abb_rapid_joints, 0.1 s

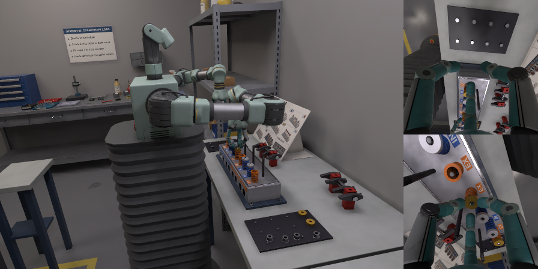R joints 85 9 -89 112 -132 112 126, 379 34 156, 0 0 -100, -50 87 0, 25, tips 0 -20 146, 19 10 146, -18 10 146. L joints 91 72 -83 124 -125 119 46, 378 359 224, 0 0 -100, 82 57 0, 41, tips 0 28 146, 25 -14 146, -25 -14 147. Torso joints 454. Base. Camera 34 -1056 625, 15 93 -34, 98 -18 -6
T_ROB_R: MoveAbsJ [84.8,9.2,-89.0,111.8,-131.7,112.4,125.9], vmax, fine, tool0;
T_ROB_R: g_MoveTo 25.1;
T_ROB_R: Set_thumb [0.0,-19.5,146.0];
T_ROB_R: Set_index [18.6,10.3,146.4];
T_ROB_R: Set_middle [-18.3,9.9,146.1];
T_ROB_L: MoveAbsJ [91.3,72.4,-82.6,124.1,-125.5,119.3,46.5], vmax, fine, tool0;
T_ROB_L: g_MoveTo 40.6;
T_ROB_L: Set_thumb [0.0,27.9,146.1];
T_ROB_L: Set_index [24.6,-14.5,146.2];
T_ROB_L: Set_middle [-24.7,-14.2,146.7];
Set_torso [454.2];
Set_base [0.0,0.0,0.0];

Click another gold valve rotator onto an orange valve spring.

T_ROB_R: MoveAbsJ [87.0,16.4,-87.2,118.9,-129.4,113.8,125.0], vmax, fine, tool0;
T_ROB_R: g_MoveTo 32.9;
T_ROB_R: Set_thumb [0.0,-25.1,145.9];
T_ROB_R: Set_index [22.2,12.8,146.4];
T_ROB_R: Set_middle [-22.4,12.5,146.1];
T_ROB_L: MoveAbsJ [91.4,72.3,-82.6,124.3,-125.5,119.4,46.8], vmax, fine, tool0;
T_ROB_L: g_MoveTo 40.7;
T_ROB_L: Set_thumb [0.0,27.1,146.1];
T_ROB_L: Set_index [24.2,-14.3,146.1];
T_ROB_L: Set_middle [-24.7,-14.1,146.8];
